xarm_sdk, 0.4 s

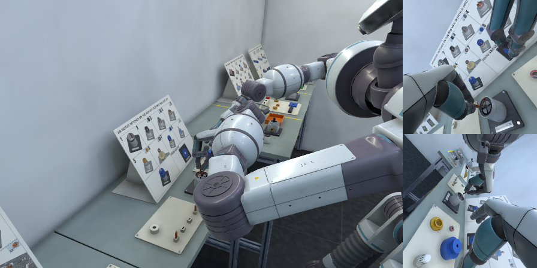R 508 -378 119, 43 -7 -90, 51 85 17, 119, tips 21 -14 152, 30 130 154, 6 130 154. L 573 -159 116, 24 33 -91, -96 22 -17, 0, tips 21 -48 153, 25 -67 155, 9 -56 79. Camera 529 755 684, 5 -90 -44, -100 -6 2
right.set_servo_cartesian([507.7, -378.0, 118.6, 169.1, 23.2, 144.8])
right.set_gripper_position(850)
right.move_thumb(21.4, -13.6, 151.9)
right.move_index(29.9, 129.7, 153.6)
right.move_middle(5.8, 130.3, 154.5)
left.set_servo_cartesian([572.9, -158.9, 115.6, -169.5, 21.8, -98.7])
left.set_gripper_position(0)
left.move_thumb(21.4, -48.4, 153.0)
left.move_index(24.7, -66.8, 155.1)
left.move_middle(8.9, -55.9, 79.1)

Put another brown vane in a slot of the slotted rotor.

right.set_servo_cartesian([507.9, -378.2, 118.7, 169.1, 23.2, 144.8])
right.move_thumb(21.2, -13.5, 151.9)
right.move_index(30.0, 129.5, 153.6)
right.move_middle(5.7, 130.2, 154.5)
left.set_servo_cartesian([572.8, -158.2, 105.7, -169.5, 21.8, -98.7])
left.move_thumb(22.2, -55.5, 150.8)
left.move_index(25.5, -59.7, 152.8)
left.move_middle(9.0, -56.0, 79.1)
